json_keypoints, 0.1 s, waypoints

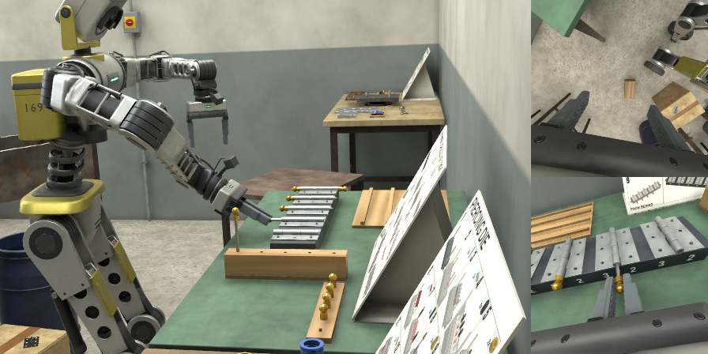R 485 -200 44, 84 -14 -53, -16 -99 1, 13. L 310 271 151, 0 0 -100, -96 -29 0, 88. Base. Camera 559 -1851 511, -4 98 -22, 100 3 -5
{"right": {"points": [384.9, -182.8, 106.8, 488.2, -183.7, 43.5, 482.8, -216.1, 43.7]}, "left": {"points": [310.3, 271.3, 270.6, 258.3, 255.3, 150.8, 361.6, 286.8, 150.4]}, "base": [0.0, 0.0, 0.000]}

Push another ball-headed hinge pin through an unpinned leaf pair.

{"right": {"points": [392.0, -184.3, 107.2, 493.8, -191.1, 43.2, 490.5, -210.8, 43.2]}, "left": {"points": [309.5, 271.2, 270.0, 253.0, 253.9, 150.1, 365.8, 288.6, 150.0]}, "base": [0.5, -0.2, 0.000]}
